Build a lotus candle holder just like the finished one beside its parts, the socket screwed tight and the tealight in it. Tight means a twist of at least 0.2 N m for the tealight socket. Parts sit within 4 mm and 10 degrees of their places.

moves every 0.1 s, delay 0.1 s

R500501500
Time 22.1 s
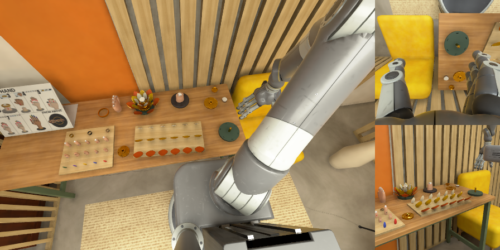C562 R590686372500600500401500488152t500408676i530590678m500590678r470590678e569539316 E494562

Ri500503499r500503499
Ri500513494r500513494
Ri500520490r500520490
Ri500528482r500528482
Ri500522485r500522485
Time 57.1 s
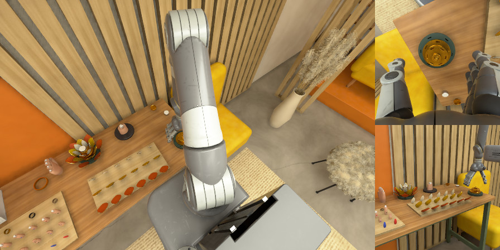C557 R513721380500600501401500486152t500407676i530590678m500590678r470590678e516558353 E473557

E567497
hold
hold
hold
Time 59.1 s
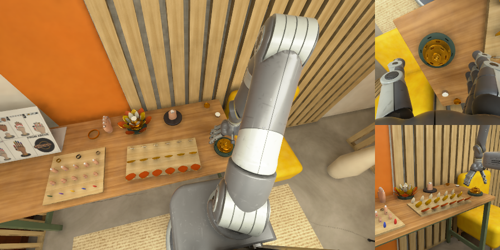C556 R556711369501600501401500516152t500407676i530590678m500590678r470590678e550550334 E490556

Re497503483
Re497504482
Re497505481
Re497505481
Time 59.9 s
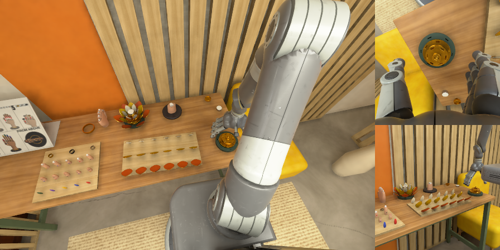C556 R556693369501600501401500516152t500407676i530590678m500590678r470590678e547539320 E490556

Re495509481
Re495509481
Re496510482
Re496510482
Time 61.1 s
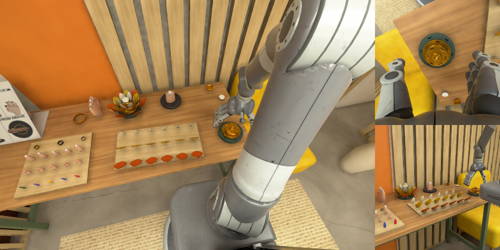C556 R556668369501600501401500516152t500407676i530590678m500590678r470590678e542528301 E490556

hold
Re498503495
hold
hold
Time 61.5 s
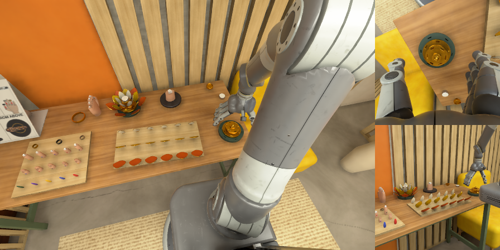C556 R555665369501600501401500516152t500407676i530590678m500590678r470590678e542527300 E490556

hold
hold
R499498504t500505500i500495500m500495500r500494500
R498494509500499500500t500512500i500488500m500488500r500487500
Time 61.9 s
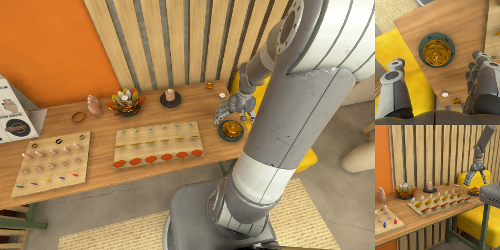C556 R555665370501600501401500516152t500408676i530589678m500589678r470589678e542527300 E490556

R496494516500497500500t500512500i500488500m500488500r500488500
R494497524500495500500t500510500i500489500m500489500r500489500
R492499532500494500500t500508500i500489500m500489500r500489500
R491500536500494500500t500507500i500489500m500489500r500488500
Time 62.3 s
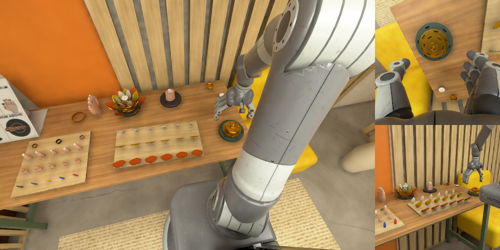C556 R553662380501600501400500509128t500422677i530574678m500574678r470573678e542529306 E490556

R490501538501494500500t500506499i500489500m500489500r500489500
R490501538501494500500t500507499i500489500m500489500r500488500
R490501538501494500500t500508499i500489500m500489500r500488500
R490502539501495500500t500509500i500489500m500488500r500488500
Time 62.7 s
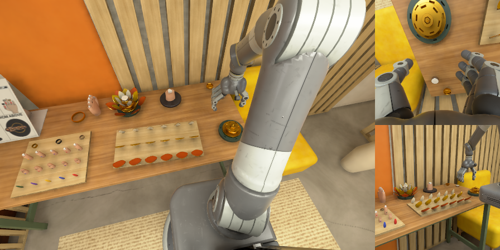C556 R548662397500600501400500500107t500430676i530560678m500560678r470558678e543535317 E490556

R491503539501495500500t500509500i500488500m500488500r500488500
R491503539502495500500t500510500i500488500m500488500r500488500
R490502538502496500500t500510500i500488500m500488500r500488500
R490502538501496501500t500511500i500490500m500495500r500495500
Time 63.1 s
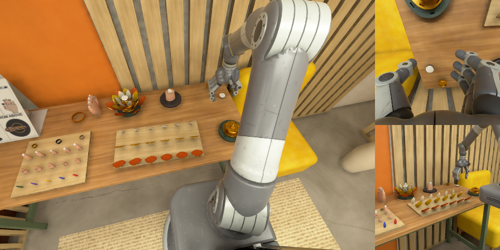C556 R544662415500600502400500493082t500440676i530546678m500546678r470544678e543543329 E490556

R490503539501496501500t500511500i500495500m500495500r500495500
R491503539502496500500t500510500i500496500m500496500
R490503538502497500500t500512500i500498500
R490504538502497500500t500502500i500497500m500498500r500498500
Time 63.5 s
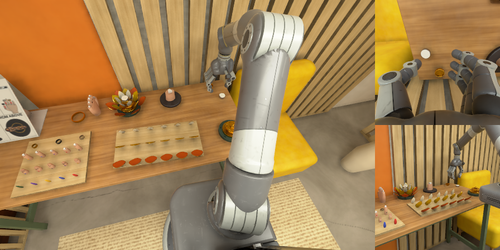C556 R539663432499600503401500487066t500451676i530540678m500541678r470540678e542554340 E490556

R491505538502497500500t500507499i500495499m500495499r500496499
R491505536502497500500t500505500i500500499m500499500r500500499
R492506530t500507499i500498499m500497499r500497499
R494508524502499500500t500503500i500502500m500502500r500502500
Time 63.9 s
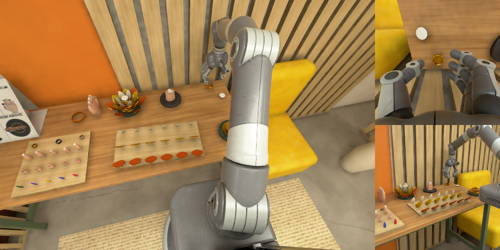C556 R535665447499600505401500483057t500458676i530538677m500538678r470538677e540567350 E490556

R496510515t500501500
R498511507r500502501
R500511503
R501509501
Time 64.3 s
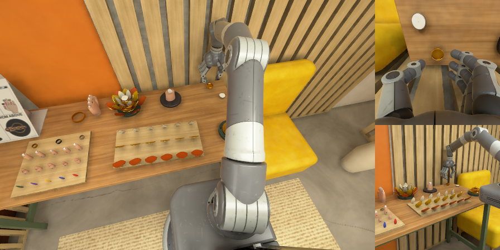C556 R534669452499600506402500483057t500459676i530539678m500539678r470540678e539573354 E490556

hold
hold
hold
hold
hold
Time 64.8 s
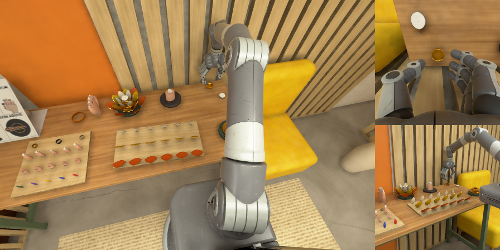C556 R534670452499600506402500483057t500459676i530539678m500539678r470540678e539573354 E490556

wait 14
R499513501
R499525503500499500500
R499532503
R499529502
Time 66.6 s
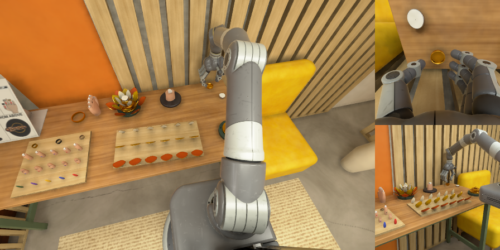C556 R534679453499600506402500482057t500459676i530539678m500539678r470540678e539577356 E490556

R499523500
R500516500
R501508500
hold
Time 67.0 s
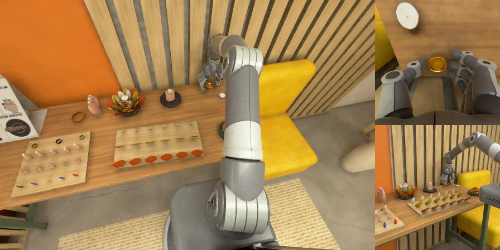C556 R534686453499600506402500482057t500459676i530539678m500539678r470540678e539581357 E490556

R500501500
Rt500508500i500492500m500492500r500491500
Rt500512500i500489500m500488500r500488500
Rt500512500i500489500m500488500r500488500
Rt500503499i500499500m500499500r500499499
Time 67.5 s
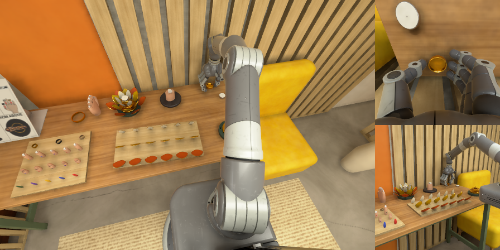C556 R534686453499600506402500482043t500466676i530531678m500532678r470531678e539581358 E490556

Rt500505498i500500499m500499499r500499499
Rt500510497i500498499m500495498r500498499
Rt500512497i500496499m500492498r500495499
Rt500512497i500494499m500490498r500494499
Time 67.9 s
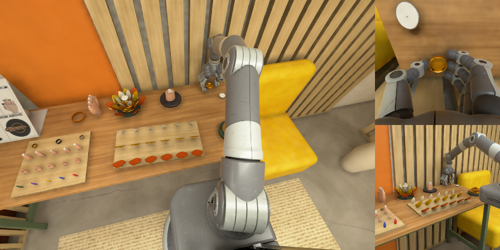C556 R534686453499600506402500482040t500469675i530529677m500533678r470528677e539581357 E490556

Rm500488498r500495499
Ri500496499m500486497r500496499
Rt500510498i500497500m500485497
Rr500498500
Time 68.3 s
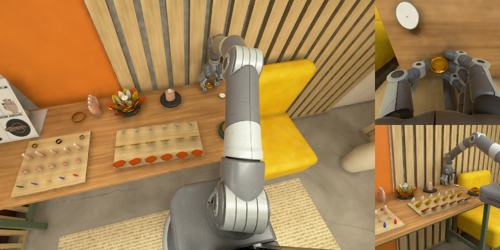C556 R534686453499600506402500482039t500472675i530523676m500534678r470523676e539581357 E490556

Rr500498500
R500495499t500511497i500498500m500484496
R501486497
R504479486500498500500
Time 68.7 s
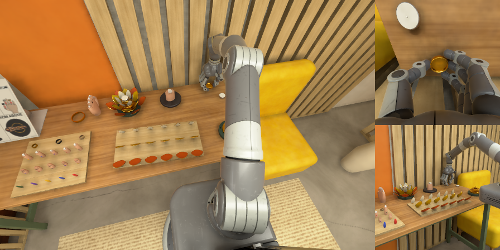C556 R534684453499600506402500482039t500472675i530521676m500535679r470521676e539578356 E490556

R509480467499496501500
R513482453499494501500t500509497
R516484445500492501500t500509498i500501500m500485497
R515486442499491501500t500508498
